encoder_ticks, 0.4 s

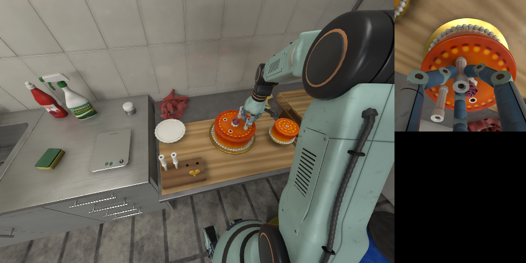R joints 19 22 100 3 51 -110, 458 -156 158, 0 0 -100, 0 100 0, 14, tips 0 -14 146, 13 7 146, -14 7 146. Torso joints 282. Base. Camera 45 194 686, 60 -13 -79, -21 -98 0
2259,2295,3189,2081,2627,792,14,0,-14,146,13,7,146,-14,7,146,282,0,0,2048

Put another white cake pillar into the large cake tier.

2259,2296,3189,2081,2626,792,36,0,-26,146,24,13,146,-24,13,146,282,0,0,2048
